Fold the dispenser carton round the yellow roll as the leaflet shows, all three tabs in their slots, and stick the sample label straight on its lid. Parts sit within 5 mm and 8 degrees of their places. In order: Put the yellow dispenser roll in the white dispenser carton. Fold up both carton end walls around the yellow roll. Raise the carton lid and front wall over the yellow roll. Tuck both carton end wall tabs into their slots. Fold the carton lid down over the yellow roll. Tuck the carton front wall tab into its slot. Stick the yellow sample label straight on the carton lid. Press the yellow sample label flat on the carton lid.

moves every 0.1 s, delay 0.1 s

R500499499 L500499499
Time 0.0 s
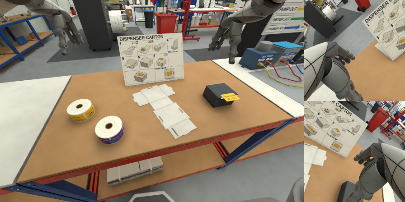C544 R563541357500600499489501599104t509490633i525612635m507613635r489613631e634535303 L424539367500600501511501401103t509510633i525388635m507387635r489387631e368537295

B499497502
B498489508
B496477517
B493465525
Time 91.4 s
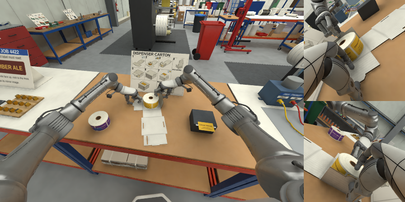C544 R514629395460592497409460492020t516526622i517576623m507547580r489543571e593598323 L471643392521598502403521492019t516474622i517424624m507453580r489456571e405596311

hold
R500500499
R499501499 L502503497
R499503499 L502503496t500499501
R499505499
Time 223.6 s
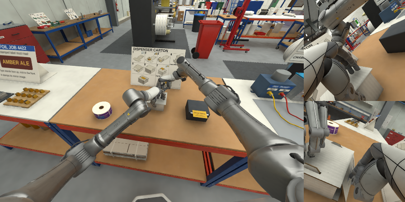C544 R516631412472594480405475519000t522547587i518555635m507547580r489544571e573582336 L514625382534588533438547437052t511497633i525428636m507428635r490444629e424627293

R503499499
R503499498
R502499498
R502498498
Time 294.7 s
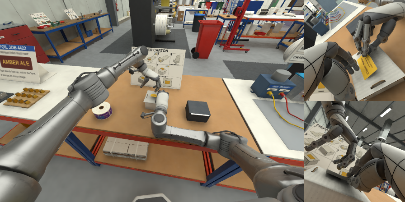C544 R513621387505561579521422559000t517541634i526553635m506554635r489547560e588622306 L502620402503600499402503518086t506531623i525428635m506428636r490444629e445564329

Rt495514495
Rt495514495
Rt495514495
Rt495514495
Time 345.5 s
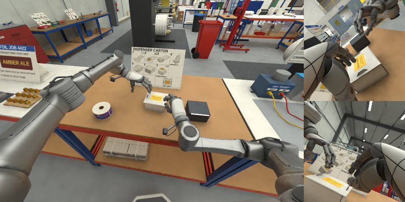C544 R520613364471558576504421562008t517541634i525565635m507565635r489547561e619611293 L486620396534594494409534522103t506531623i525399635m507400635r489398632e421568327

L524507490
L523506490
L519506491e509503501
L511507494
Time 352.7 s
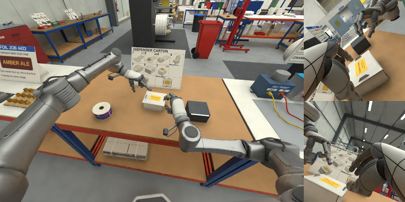C544 R521611362471558576504422562027t515529634i525573636m507573635r489544569e620611293 L482616396534594494409535522073t509510633i517388635m506453587r489457578e417567326

R502486489t498489500i500511500m500511500 L478489498m500500495
R502487489t498489500i500511500m500511500 L479489498m500500496
R502486489t498489500i500511500m500511500 L479490498
R502486490t498489500i500511500m500511500 L479491499
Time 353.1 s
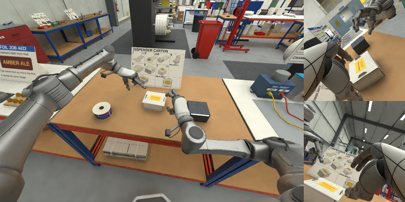C544 R522606358471558576504421562055t513516634i526587636m507587635r489544571e621609293 L474612396534594495409535522073t509510633i517388634m507453580r489456571e411564324

R502486490t498489500i500511500m500511500e502496504 L479491499
R502487490t498489500i500511500m500511500 L480491498
R502488490t498489499i500510500m500511500 L481491498
R502490492t498489499i500511499m500511500 L485492498
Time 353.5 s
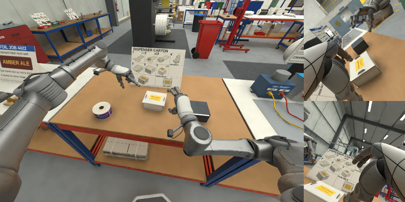C544 R523600354471558576504421562083t511502634i526601636m507601636r489544571e622608293 L465608396534594494409535522073t509510633i517388634m507453580r490456571e408562323

R501493494t499492499i500505500m500509500 L490495498
Rt499495499i500504499 L495497498
hold
hold
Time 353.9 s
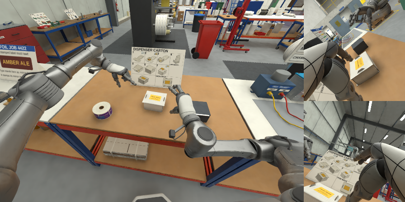C544 R524597352471558576504421562104t509490633i526611635m507612636r489544571e623608293 L460606396535594494409535522073t509510633i517388634m507453580r490456571e406561323

R499499498i500504499
hold
hold
hold
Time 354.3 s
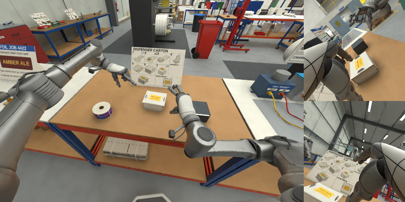C544 R524597352471558576504421562104t509490633i526611635m507613636r489544571e622608293 L460606396534594494409535522073t509510633i517388634m507453580r490456571e406561323

R499499498
hold
hold
hold
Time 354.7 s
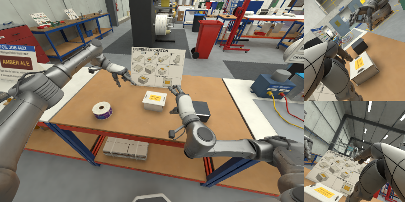C544 R524597352471558576504421562104t509490633i526612635m507613636r489544571e622608293 L460606396534594494409535522073t509510633i517388634m507453580r490456571e406561323

hold
hold
hold
hold
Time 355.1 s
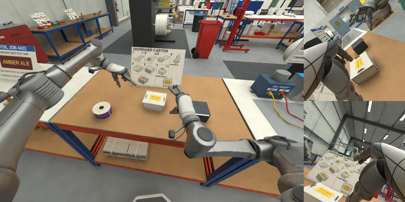C544 R524597352471558576504421562104t509490633i526612635m507613636r489544571e622608293 L460606396534594494409535522073t509510633i517388634m507453580r490456571e406561323

hold
hold
hold
hold
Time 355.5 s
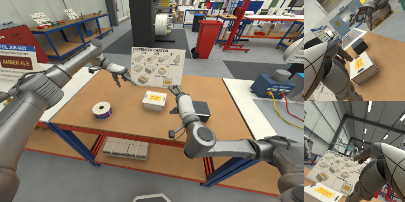C544 R524597352471558576504421562104t509490633i526612635m507613636r489544571e622608293 L460606396534594494409535522073t509510633i517388634m507453580r490456571e406561323

done
